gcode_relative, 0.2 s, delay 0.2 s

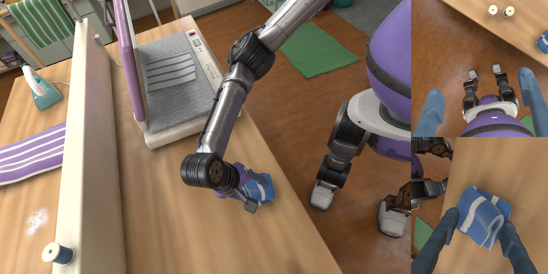R 461 -376 48, -35 31 -88, 66 -58 -47, 56. L 511 -53 391, 0 0 -100, 0 -100 0, 100. Camera 700 -249 657, -45 -42 -79, -46 87 -20

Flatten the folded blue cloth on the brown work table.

T1 G91 G1 X-4.6 Y5.7 Z33.5 A-5.3 B-5.6 C0.2 S56.4
